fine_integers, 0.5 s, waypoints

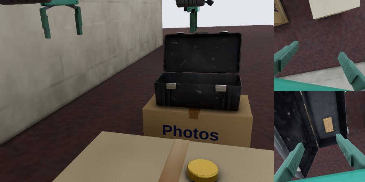R 284 -664 614, 0 0 -100, -48 88 0, 82. L 329 -1 665, 0 0 -100, 0 100 0, 104. Base. Camera -458 389 722, 71 -63 -31, -68 -74 -6
28392,-66406,61351,-7751,30437,-19,8194,32930,-98,66519,-3,-31414,-1,10400,0,0,0

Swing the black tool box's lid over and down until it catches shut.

31472,-77416,64225,-7751,30452,-36,8194,32982,-195,66545,-1,-31417,0,10400,-3,5,-1
